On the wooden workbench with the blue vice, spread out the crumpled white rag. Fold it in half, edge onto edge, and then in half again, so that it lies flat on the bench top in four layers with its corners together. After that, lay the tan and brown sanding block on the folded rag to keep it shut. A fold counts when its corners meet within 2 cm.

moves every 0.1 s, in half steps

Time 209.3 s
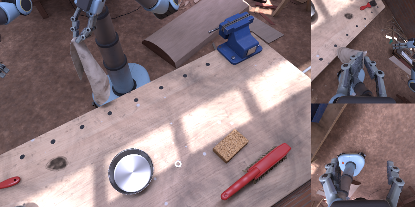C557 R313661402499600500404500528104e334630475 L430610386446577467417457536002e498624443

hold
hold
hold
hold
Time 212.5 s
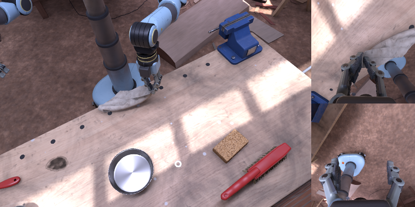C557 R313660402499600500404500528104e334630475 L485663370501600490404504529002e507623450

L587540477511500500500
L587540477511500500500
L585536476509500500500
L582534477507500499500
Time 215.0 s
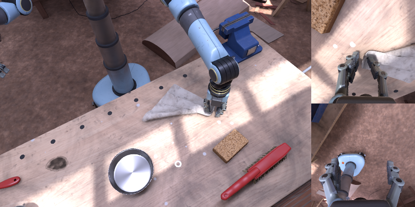C557 R313660402499600500404500528104e334630475 L538681355500600500404500528024e505597422

L525474498493500497500
L521462502493494497500
L490454509496484500500
L451454518501474503500
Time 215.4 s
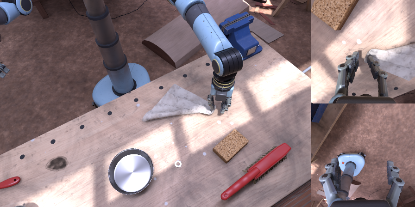C557 R313660402499600500404500528104e334630475 L541674355502600496403503523024e512603431

L422456523505468504500
L410468526507466505500
L412482527505466504500
L414494528503464503503
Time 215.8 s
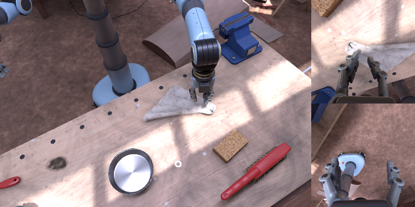C557 R313661402499600500404500528104e334630475 L523667360501600499400501499024e515610440

L411502529501464503500
L407508529501464503500
L405510528501462503500
L413510525501466503500
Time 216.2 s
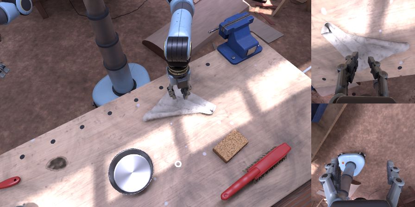C557 R313660402499600500404500528104e334630475 L504668366501600499404501472027e512617445

L427510523501472503500
L452506516501480503500
L476502509
hold
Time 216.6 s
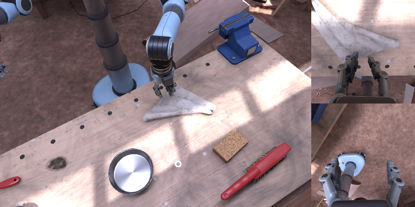C557 R313661402499600500404500528104e334630475 L494669369500600500409500458027e507621447

hold
hold
L501520498
L501540498500498500500
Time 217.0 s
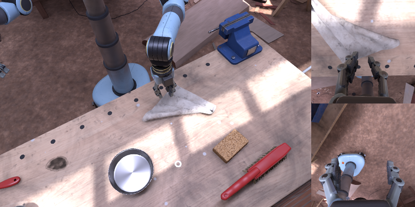C557 R313660402499600500404500528104e334630475 L494670369500600500409500459027e507622447

L500548500
L500546500500498500500
L500536500
L498524499
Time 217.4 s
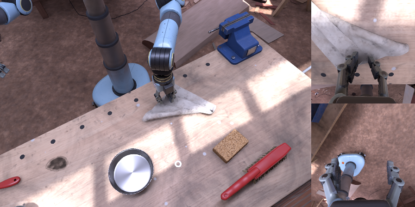C557 R313661402499600500404500528104e334630475 L493680369500600500410500457027e503624448

L500516500
L500514500
hold
hold
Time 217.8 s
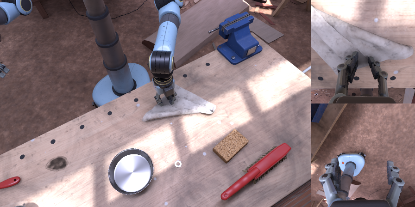C557 R313660402499600500404500528104e334630475 L493683369500600500410500457027e502625448

hold
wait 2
L502502501500500500496
hold
L503500503500500500494
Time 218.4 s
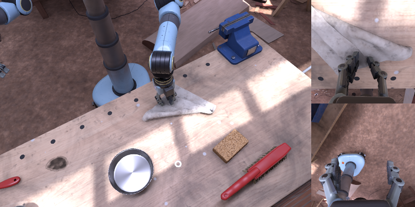C557 R313660402499600500404500528104e334630475 L494683369500600500410500457023e502625448

L505500504
L506500502
L504500502
hold
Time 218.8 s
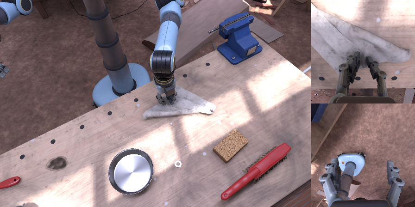C557 R313660402499600500404500528104e334630475 L494683369500600500410500457018e503625448

hold
L502500501498500506500
L502498501496500509500
hold
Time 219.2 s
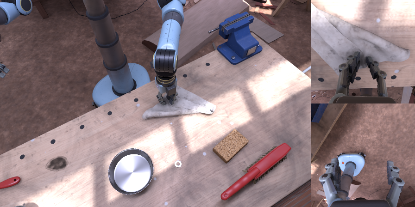C557 R313660402499600500404500528104e334630475 L495683369496600499410496457018e505624449

hold
hold
L498500499500500500505
L496500498499500502510
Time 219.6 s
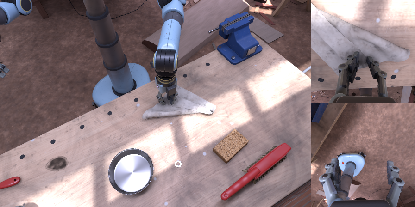C557 R313661402499600500404500528104e334630475 L495683369496600498410496457020e505624449

L494500499
L494500499
hold
hold
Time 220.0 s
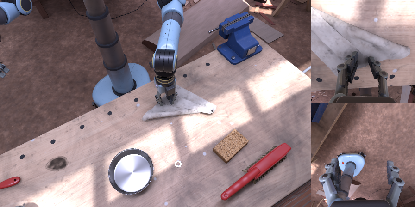C557 R313660402499600500404500528104e334630475 L494683369495600498410495457028e505624449

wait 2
L502502501500500500495
L504502502500500500490
L506500502
L506500502
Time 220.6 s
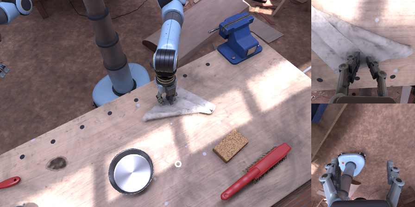C557 R313660402499600500404500528104e334630475 L494683369495600498410495457018e505624449

hold
hold
hold
L496500498500500500510
L493500497
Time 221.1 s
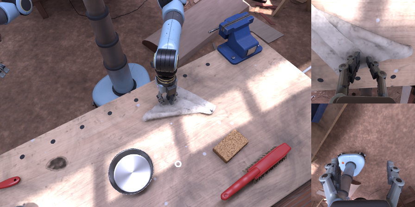C557 R313660402499600500404500528104e334630475 L494683369495600498410495457018e505624449

L494500498501500498500
L497502501502500496500
L499502502502500496500
L500500500501500498495
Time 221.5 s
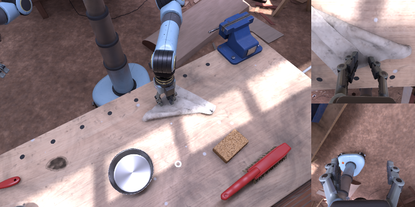C557 R313660402499600500404500528104e334630475 L493683369497600499410497457028e504625449

L504500502
L506500502500500500490
L506500502
hold
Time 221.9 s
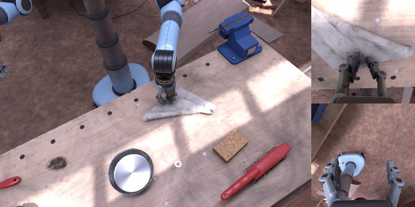C557 R313660402499600500404500528104e334630475 L494683369498600499410498457017e504624449

L501500503
hold
L502500501
hold
L502500501500500500497
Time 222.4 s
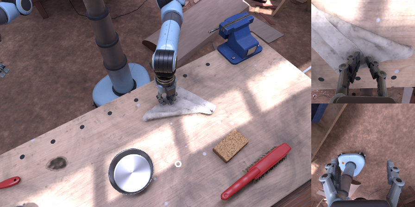C557 R313660402499600500404500528104e334630475 L495683369498600499410498457017e504624449

L502500501497500501500
L504500502497500503496
L503500503498500504500
L501500503498500506500
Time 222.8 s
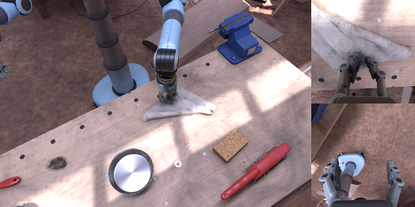C557 R313660402499600500404500528104e334630475 L495683370496600498410496457013e506624450

L502500501
hold
hold
L502498501
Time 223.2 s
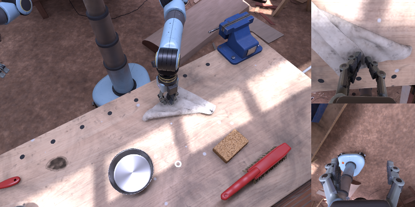C557 R313661402499600500404500528104e334630475 L495683370494600497410494457013e507624450

L502498501500500500494
L501498503500500500494
L501498503500500500494
hold
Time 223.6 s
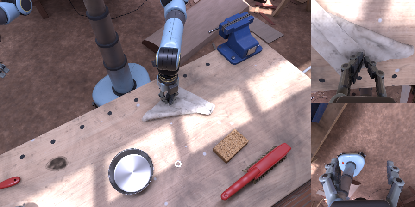C557 R313660402499600500404500528104e334630475 L496683370495600497410494457003e508623451

hold
hold
L504482500502496496500
L509464500502494494500
L510456498503492493500
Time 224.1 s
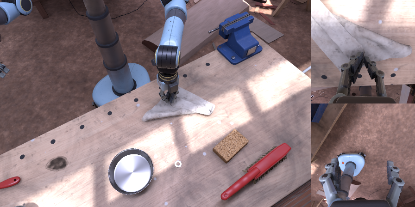C557 R313661402499600500404500528104e334630475 L497679370497600498411496455003e508622450

L510462498505492493500
L505476498
hold
hold
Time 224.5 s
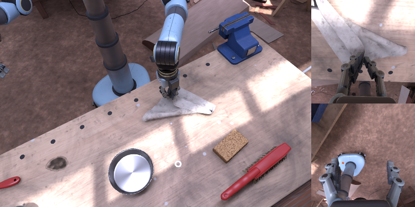C557 R313661402499600500404500528104e334630475 L498674369500600500412500452003e509621448

L510480491500492500500
L520460480500484500500
L528446471500478500500
L530444465501474498500
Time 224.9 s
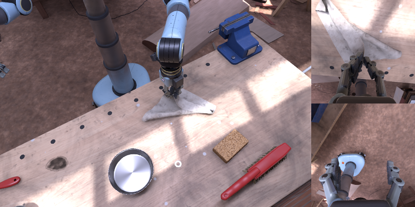C557 R313660402499600500404500528104e334630475 L501667366500600500418500443003e510618445

L530446456501470498500
L526454450500468500500
L521466442498466499500
L517476435498466499500
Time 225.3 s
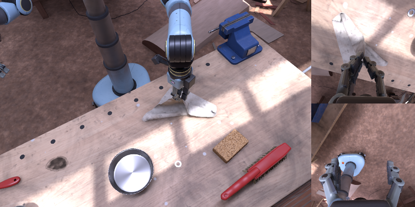C557 R313660402499600500404500528104e334630475 L507658357500600501431500428003e506611434

L513488434496466498500
L513498434493468497500
L510508437484470497500
L509516439476474496500
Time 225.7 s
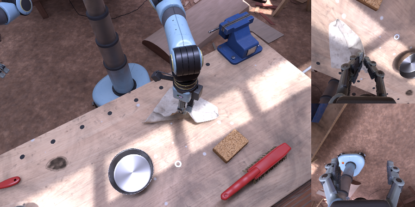C557 R313661402499600500404499528104e334630475 L510657341500600496452496412003e498604422

L509524443473476493500
L509530445472476494500
L504536450473476497500
L504538456473478497500
